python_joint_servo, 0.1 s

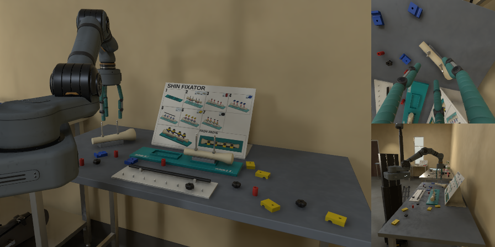R joints -39 -30 48 65 -22 79 37, 345 535 985, 0 0 -100, -17 99 0, 69. Torso joints 799. Base. Camera 109 -679 1273, 43 87 -26, 90 -44 2
arm.servo_j([-0.688, -0.521, 0.843, 1.139, -0.387, 1.372, 0.654])
arm.gripper.move(0.069)
torso.move(0.799)
base.move(0.000, 0.000, 0.000)

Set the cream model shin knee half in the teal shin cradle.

arm.servo_j([-0.685, -0.525, 0.859, 1.142, -0.377, 1.346, 0.662])
